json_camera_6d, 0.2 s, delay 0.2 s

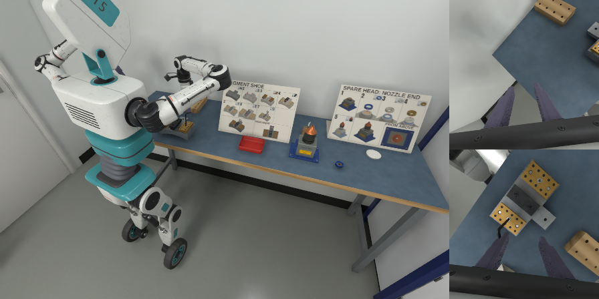R -210 -236 1222, 0 75 67, -22 -65 73, 66. L -611 -455 1253, 21 43 88, 55 69 -47, 44. Base. Camera 779, 0 -75 -67
{"right": {"position": [-0.210, -0.236, 1.222], "rotation": [-0.976, 0.145, -0.160, -0.216, -0.651, 0.728], "gripper": 0.066}, "left": {"position": [-0.611, -0.455, 1.253], "rotation": [0.810, -0.579, 0.091, 0.548, 0.694, -0.466], "gripper": 0.044}, "base": [0.000, 0.000, 0.000]}

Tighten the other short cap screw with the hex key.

{"right": {"position": [-0.219, -0.215, 1.198], "rotation": [-0.908, 0.280, -0.311, -0.418, -0.608, 0.675], "gripper": 0.066}, "left": {"position": [-0.611, -0.455, 1.253], "rotation": [0.810, -0.579, 0.092, 0.549, 0.694, -0.466], "gripper": 0.044}, "base": [0.000, 0.000, 0.000]}
